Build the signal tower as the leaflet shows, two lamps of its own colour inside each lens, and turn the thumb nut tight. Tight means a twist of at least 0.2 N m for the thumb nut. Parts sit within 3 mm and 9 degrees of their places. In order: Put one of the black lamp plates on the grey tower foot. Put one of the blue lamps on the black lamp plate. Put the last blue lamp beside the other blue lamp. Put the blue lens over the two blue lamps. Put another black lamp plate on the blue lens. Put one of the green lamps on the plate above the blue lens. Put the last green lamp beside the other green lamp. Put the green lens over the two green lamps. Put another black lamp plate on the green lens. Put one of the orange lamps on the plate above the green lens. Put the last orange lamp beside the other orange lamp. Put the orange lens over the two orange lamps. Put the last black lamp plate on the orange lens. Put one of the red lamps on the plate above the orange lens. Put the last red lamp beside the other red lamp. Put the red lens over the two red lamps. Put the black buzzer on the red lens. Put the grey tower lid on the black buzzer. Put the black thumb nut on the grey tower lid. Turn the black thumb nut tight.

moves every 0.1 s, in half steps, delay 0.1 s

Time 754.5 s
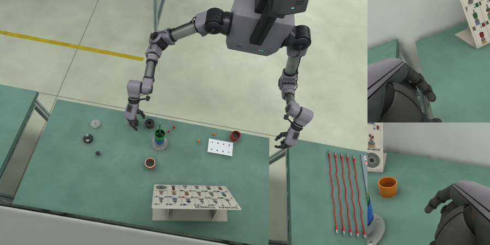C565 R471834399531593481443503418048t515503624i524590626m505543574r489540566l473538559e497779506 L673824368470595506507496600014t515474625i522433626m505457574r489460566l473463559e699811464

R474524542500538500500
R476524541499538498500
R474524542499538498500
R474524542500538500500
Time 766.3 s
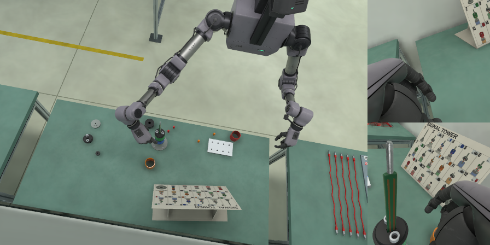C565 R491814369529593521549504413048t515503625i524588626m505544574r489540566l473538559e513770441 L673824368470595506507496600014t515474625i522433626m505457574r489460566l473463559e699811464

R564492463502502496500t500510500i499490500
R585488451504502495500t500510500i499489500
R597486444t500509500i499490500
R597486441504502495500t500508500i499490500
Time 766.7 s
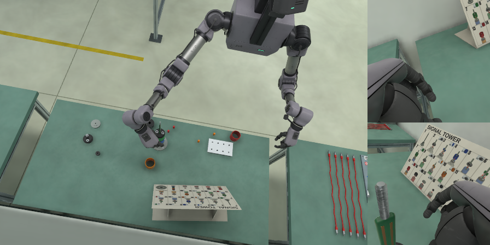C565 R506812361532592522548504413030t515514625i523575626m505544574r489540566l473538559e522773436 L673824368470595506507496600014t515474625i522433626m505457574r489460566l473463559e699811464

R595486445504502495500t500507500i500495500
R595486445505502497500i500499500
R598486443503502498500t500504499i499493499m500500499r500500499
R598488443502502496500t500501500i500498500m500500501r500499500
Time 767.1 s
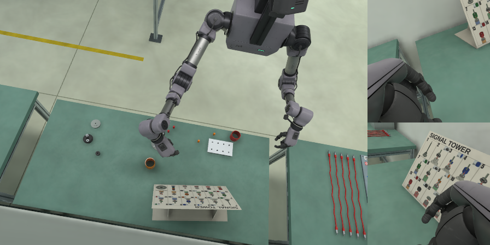C565 R524810350535591524547506412020t515521625i522569626m505544574r489540566l473538559e531772430 L673824368470595506507496600014t515474625i522433626m505457574r489460566l473463559e699811464

R597488444504502495500t500503500m500500501r500500501
R595490449504502495500t500506499i500496499m500500499r500501500
R597500467504502495500t500503500i500501500m500500499r500501500
R599518489504502495500
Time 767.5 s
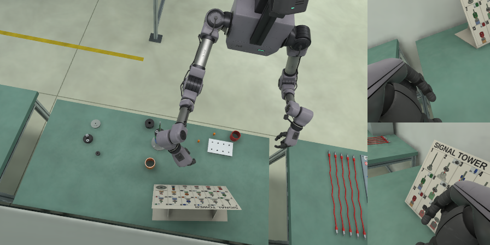C565 R548807338538588527546507412012t515527624i522564625m505544574r489541566l473538559e547766420 L673824368470595506507496600014t515474625i522433626m505457574r489460566l473463559e699811464

R585542528504502495500m500500501r500499500
R562558560504504495500t500499500
R544566581506504494500
R534568587506502494500
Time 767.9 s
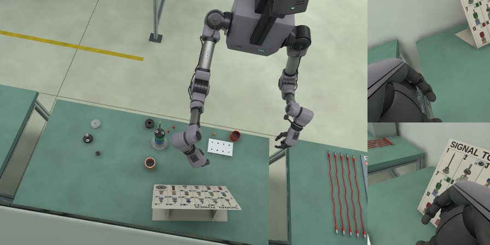C565 R564816345542586529544508411014t515526624i522567625m505544574r489540566l473538559e555785431 L673824368470595506507496600014t515474625i522433626m505457574r489460566l473463559e699811464

R531568586506502494500
R532568588506502494500
R533566585504500495500
R531566586504500495500
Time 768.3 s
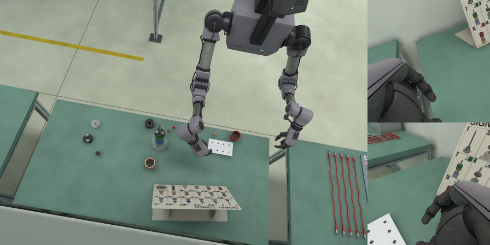C565 R571830364545584531543510410014t515526624i522567625m505544575r489540566l473538559e560801449 L673824368470595506507496600014t515474625i522433626m505457574r489460566l473463559e699811464

R531566586506502494500
R530562580506502494500
R523548561
R516532542502500496500
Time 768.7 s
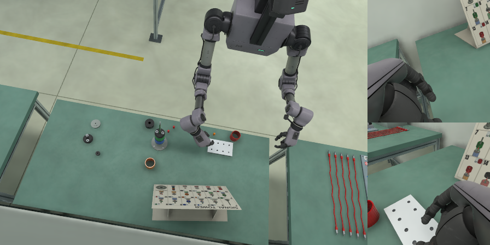C565 R577842380548581533542511410014t515526624i522567625m505544575r489540566l473538559e564809462 L673824368470595506507496600014t515474625i522433626m505457574r489460566l473463559e699811464

R507516519
R501506506
hold
hold
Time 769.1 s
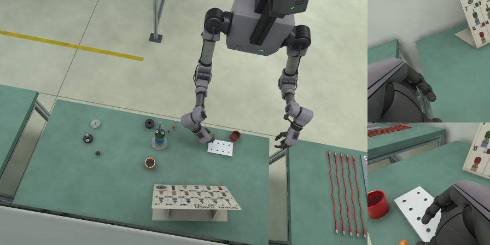C565 R580847386550580533542511410014t515526624i522567625m505544575r489540566l473538559e566811468 L673824368470595506507496600014t515474625i522433626m505457574r489460566l473463559e699811464

R510508508
R520520518
R533536527
R538546531
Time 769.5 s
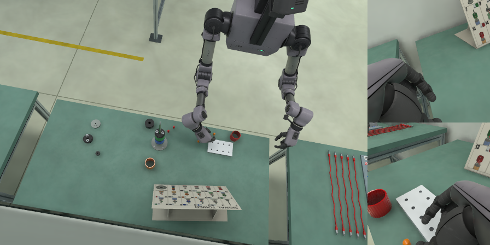C565 R582850388550580534542511410014t515526624i522567625m505544575r489540566l473538559e570812471 L673824368470595506507496600014t515474625i522433626m505457574r489460566l473463559e699811464

R528544523
R514534512
R502518503
hold
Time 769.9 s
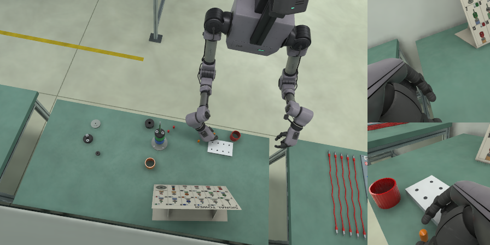C565 R588858392550580534542511410014t515526624i522567625m505544575r489540566l473538559e573812474 L673824368470595506507496600014t515474625i522433626m505457574r489460566l473463559e699811464

R500502500
hold
Rt500502500i500499500
Rt500505500i500496500
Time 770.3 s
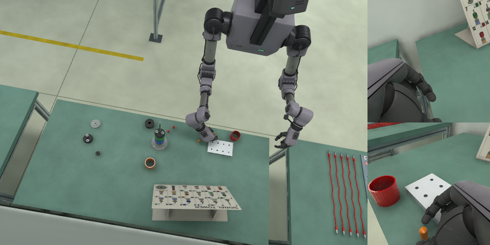C565 R588859392550580534542511410014t515526624i522567625m505544575r489540566l473538559e573812475 L673824368470595506507496600014t515474625i522433626m505457574r489460566l473463559e699811464

Ri500495500
Rt500504500i500495500
Rt500504500i500495500
Rt500504500i500495500
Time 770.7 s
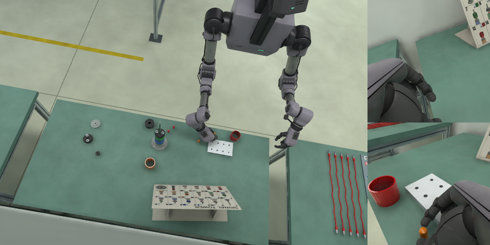C565 R588858392550580534542511410006t515531624i522561626m505544575r489540566l473538559e573812475 L673824368470595506507496600014t515474625i522433626m505457574r489460566l473463559e699811464

Rt500504500i500495500
Rt500504500i500495500
Rt500502499i500497499m500500499
Rt501504498i500496498m500500497r500501498l500500498
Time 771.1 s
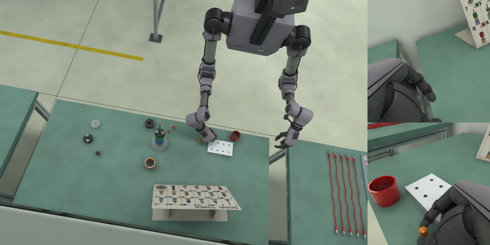C565 R588858392550580534542511410002t515533625i521557626m505544574r489540566l473538559e573812475 L673824368470595506507496600014t515474625i522433626m505457574r489460566l473463559e699811464

R500498500t501507498i500494498r500500497
R500482500m500500497r500500497l500500497
R497462499500502500500t501506499m500500497r500500497
R482438501500504500500
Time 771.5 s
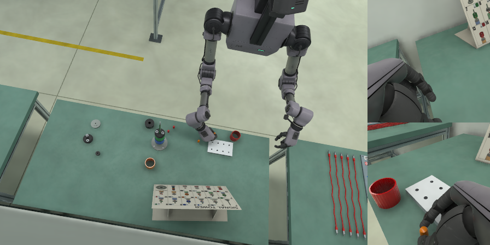C565 R587854392550580533542511410001t515534624i521557626m505544570r489540562l473538556e574812475 L673824368470595506507496600014t515474625i522433626m505457574r489460566l473463559e699811464

R466420502500508500500
R445416503500512500500
R430420505500514500500
R423424505502516499500
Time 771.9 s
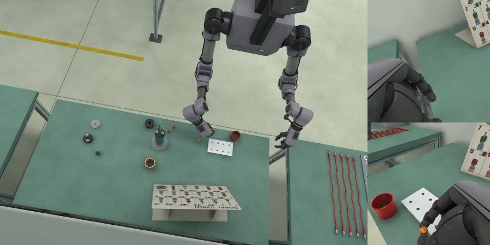C565 R577837393552581528534511407001t515534624i521557626m505544569r489540561l473538556e564813477 L673824368470595506507496600014t515474625i522433626m505457574r489460566l473463559e699811464

R423424505502518499500
R422424503502518499500
R423424505499518498500
R423426505499516498500
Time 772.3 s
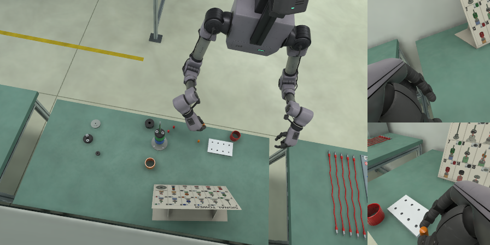C565 R560821393555581521521511403001t515534624i521557626m505544569r489540561l473538556e542810481 L673824368470595506507496600014t515474625i522433626m505457574r489460566l473463559e699811464

R423426505502516499500
R425426503502518499500
R422424503499518498500
R423426505499518498500
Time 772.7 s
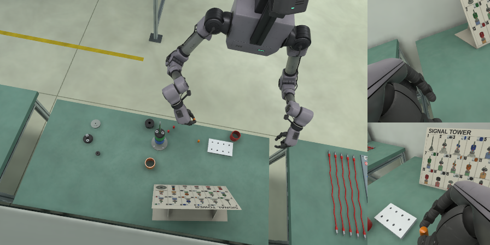C565 R544804394558580514509511401001t515534624i521557626m505544569r489540561l473538556e514797486 L673824368470595506507496600014t515474625i522433626m505457574r489460566l473463559e699811464

R425426503500518500500
R423424505500518500500
R421428501499518498500
R419434493499520498500
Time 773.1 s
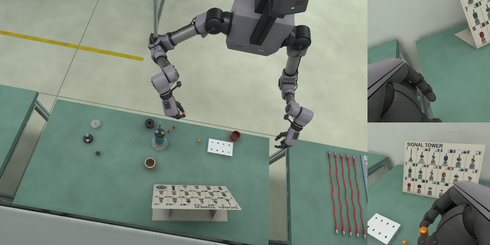C565 R527788394559580507496511401001t515534624i521557626m505544569r489540561l473538556e492771494 L673824368470595506507496600014t515474625i522433626m505457574r489460566l473463559e699811464

R416442485499522498500
R411452472500524500500
R409464462500524500500
R413478452500524500500
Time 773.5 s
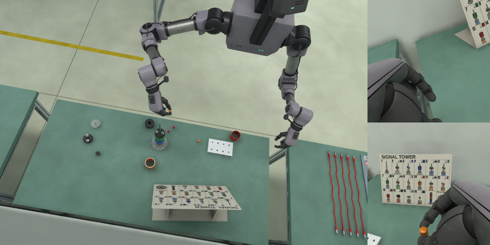C565 R511779390560580498481511402001t515534624i521557626m505544569r489540561l473538556e486758496 L673825368470595506507496600014t515474625i522433626m505457574r489460566l473463559e699811464

R418490449500524500500
R437496458500520500500
R459500471500514500500
R482502485
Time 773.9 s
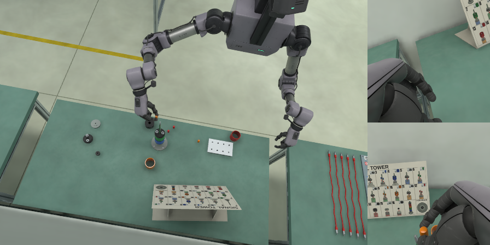C565 R494776379559580488465511407001t515534624i521557626m505544569r489540561l473538556e490767483 L673824368470595506507496600014t515474625i522433626m505457574r489460566l473463559e699811464

hold
hold
R500500500501500502500
R500500500
hold
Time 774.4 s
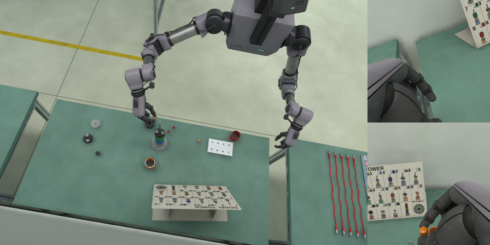C565 R494776379559580487465511407001t515534624i521557626m505544569r489540561l473538556e491768482 L673824368470595506507496600014t515474625i522433626m505457574r489460566l473463559e699811464

R503502501
R518500499
R536500494
R551508492501500502500
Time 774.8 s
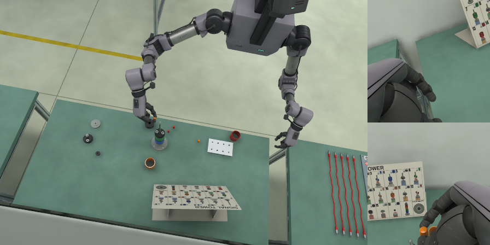C565 R496776378558580488464511407001t515534624i521557626m505544569r489540561l473538556e492770481 L673824368470595506507496600014t515474625i522433626m505457574r489460566l473463559e699811464

R552520494
R534546498
R513574499502500499500
R502594499
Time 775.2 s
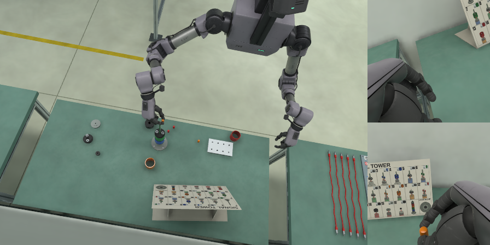C565 R505783378558581488464512407001t515534624i521557626m505544569r489540561l473538556e497778481 L673824368470595506507496600014t515474625i522433626m505457574r489460566l473463559e699811464

R500604500
R500598500
R500586500
R500562500
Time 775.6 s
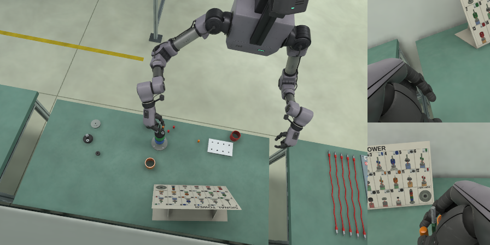C565 R505802377558580489465513407001t515534624i521557626m505544569r489540561l473538556e502785483 L673824368470595506507496600014t515474625i522433626m505457574r489460566l473463559e699811464

R500542500
R500520500
R500508500
hold
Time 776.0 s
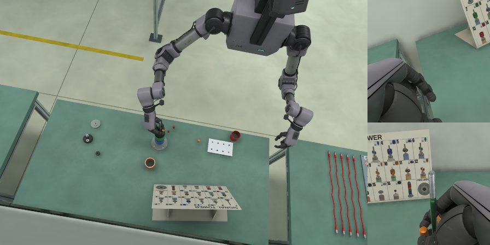C565 R505812377558580488464512407001t515534624i521557626m505544569r489540561l473538556e506789484 L673824368470595506507496600014t515474625i522433626m505457574r489460566l473463559e699811464

Rt502505499i499493498m500500499r500501499l500501499
R500500500
R500506500
R500514500
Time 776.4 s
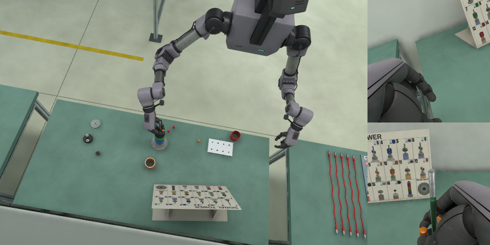C565 R505812377558581488464512407002t515533625i521556626m505544568r488541560l473539555e506789484 L673824368470595506507496600014t515474625i522433626m505457574r489460566l473463559e699811464

R500516500
R500516500
R500510500
hold
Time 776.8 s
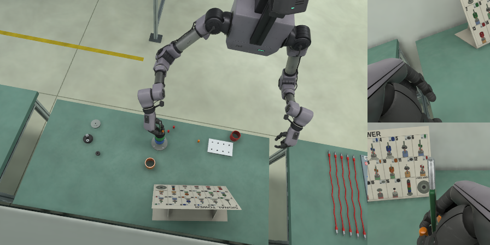C565 R505815377558581488464512407002t515533625i521556626m505544568r488541560l473539555e507790484 L673824368470595506507496600014t515474625i522433626m505457574r489460566l473463559e699811464

hold
hold
Rt501503499i500497499
R500500500t499500500i500499500
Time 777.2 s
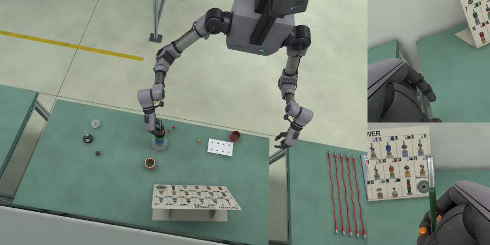C565 R505815377558581488464512407002t515533625i521556626m505544568r488541560l473539555e507790484 L673824368470595506507496600014t515474625i522433626m505457574r489460566l473463559e699811464

Rt500499500i500501500
Ri500501500
Rt500499500i500501500
R498498501t500499500i500502500
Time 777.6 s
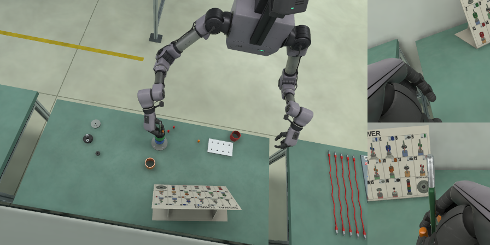C565 R505815377558581488464512407004t515532625i521558626m505544568r488541560l473539555e507790484 L673824368470595506507496600014t515474625i522433626m505457574r489460566l473463559e699811464

R487488501t500495500i500505500
R469478503t500493500i501509500m500500503r500499503l500499502
R441470507m500500504r500499504l500499503
R422470517t500498499m500500504r500499504l500499504
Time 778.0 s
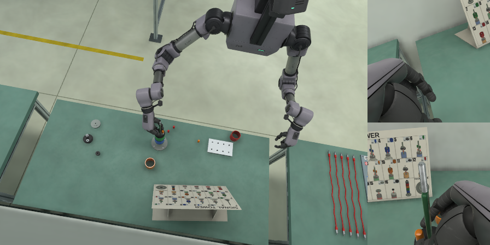C565 R501812378558580488464512407013t515526625i522564626m505543570r489541562l473538556e503786484 L673824368470595506507496600014t515474625i522433626m505457574r489460566l473463559e699811464

R415486533499496503500i500502499m500500503r500500503
R421510550499494505500t500501500
R425528562499494505500
R428536567499492505500
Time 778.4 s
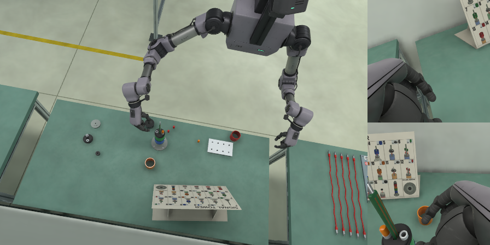C565 R483811386556582490467511406015t515525624i522567625m505543574r489540566l473537559e493774491 L673824368470595506507496600014t515474625i522433626m505457574r489460566l473463559e699811464

R450542568500490507500
R479552566499488510500
R532550546499488510500
R579542518498488508500
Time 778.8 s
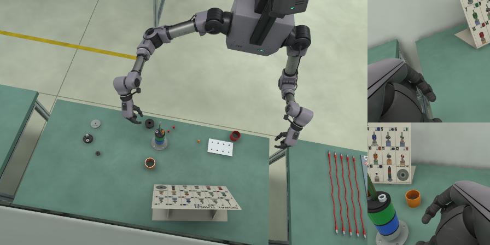C565 R474820399553585493473509404015t515526625i522567625m505543574r489540566l473537559e490767499 L673824368470595506507496600014t515474625i522433626m505457574r489460566l473463559e699811464

R600536500500490507500
R605532495500490507500
R603530496499490505500
R606530497499490505500
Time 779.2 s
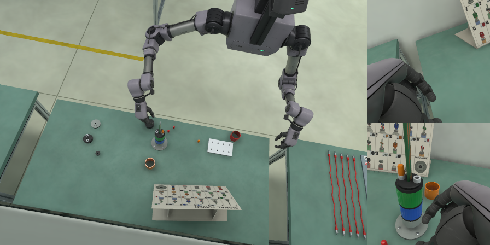C565 R496829401547588497481506402015t515526625i522567625m505543574r489540566l473537559e496776506 L673824368470595506507496600014t515474625i522433626m505457574r489460566l473463559e699811464

R607530496499490505500
R605530495500490507500
R605530495500490507500
R604530493499490505500
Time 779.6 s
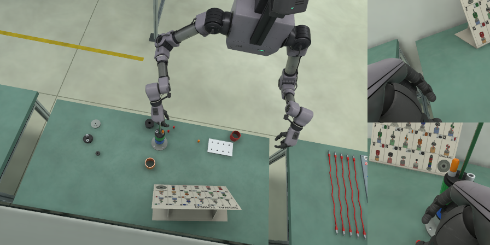C565 R518836400543590499488505401015t515526625i522567625m505543574r489540566l473537559e513795506 L673824368470595506507496600014t515474625i522433626m505457574r489460566l473463559e699811464

R605530492499490505500
R604530486498490508500
R594528466499488510500
R583526445499486510500
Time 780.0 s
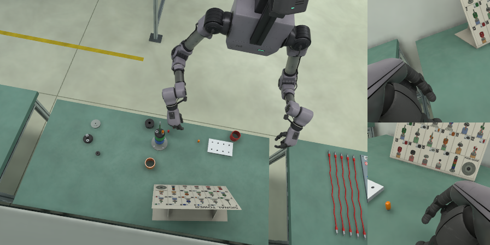C565 R537841399539592501494503400015t515526625i522567625m505543574r489540566l473537559e534808502 L673824368470595506507496600014t515474625i522433626m505457574r489460566l473463559e699811464

R563518419499486510500
R539512411499488510500
R520506425500490507500
R509502450499494505500
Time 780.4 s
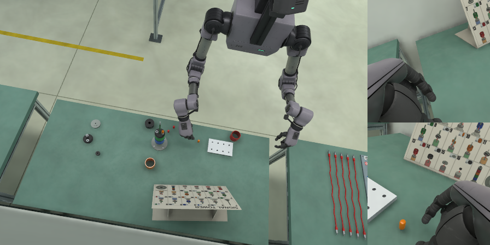C565 R552846381532595504504503400015t515526625i522567625m505543574r489540566l473537559e558813478 L673824368470595506507496600014t515474625i522433626m505457574r489460566l473463559e699811464

R503500477
R500500493
R500500500500500500500
R500500500
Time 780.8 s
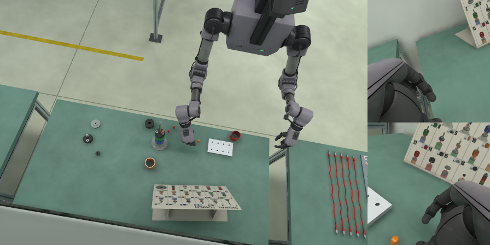C565 R552846377530595504506502400015t515526625i522567625m505543574r489540566l473537559e559812475 L673824368470595506507496600014t515474625i522433626m505457574r489460566l473463559e699811464

R501502502
R510510505
R524520509
R539536514
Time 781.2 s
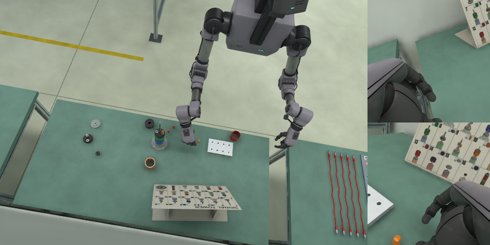C565 R555848378530595504506502400015t515526625i522567625m505543574r489540566l473537559e562813476 L673824368470595506507496600014t515474625i522433626m505457574r489460566l473463559e699811464

R547546516
R534544514
R519536507
R504518502
